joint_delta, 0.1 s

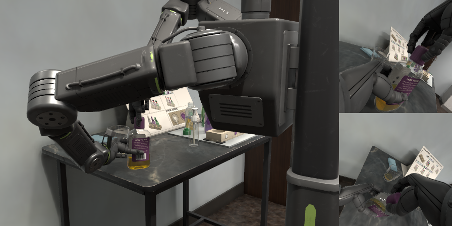R joints 125 6 -128 121 82 -76 147, 432 -52 153, 1 -1 -100, 79 -62 1, 27, tips 13 19 104, 20 55 105, 6 60 106, -8 34 54, -17 33 48. L joints 78 28 -125 87 43 35 100, 435 -56 62, -54 -79 -30, -80 59 -12, 38, tips 15 -11 105, 19 -62 106, 3 -61 106, -11 -60 102, -23 -57 92. Torso joints 652. Base. Camera -206 798 397, 51 -84 -20, -85 -52 -1

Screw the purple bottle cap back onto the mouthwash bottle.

R500501500501500501498493t500505500i499499500m500496499r500500499l500500500 L500500499497501501503485t499473494i499512497m500508498r500502500l500502500 B500500500
